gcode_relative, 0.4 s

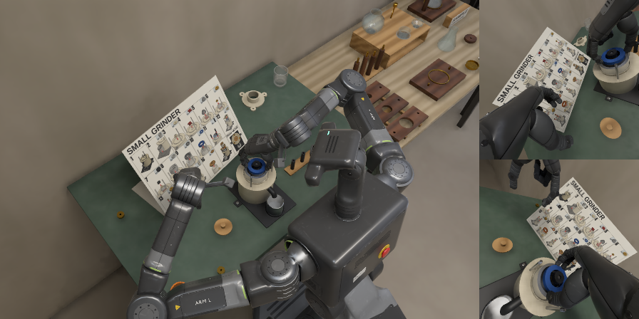R 389 4 964, 1 -1 -100, 84 54 0, 52, tips 15 12 124, 24 78 125, 6 79 126, -10 42 56, -22 42 51. L 409 222 1002, 0 0 -100, -86 50 0, 68, tips 15 -5 124, 24 -88 125, 6 -88 125, -10 -40 66, -21 -39 60. Base. Camera -160 529 2078, 44 -37 -82, -65 -76 -1

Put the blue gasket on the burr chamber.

T1 G91 G1 X-0.5 Y-2.4 Z11.0 A-0.1 B0.1 C-0.5 S57.1
T1 M100 (thumb) -1.1 -9.0 0.1
T1 M100 (index) 0.2 6.4 0.1
T1 M100 (middle) 0.0 7.4 1.1
T2 G91 G1 X0.0 Y0.0 Z0.0 A0.0 B0.0 C0.0 S68.1
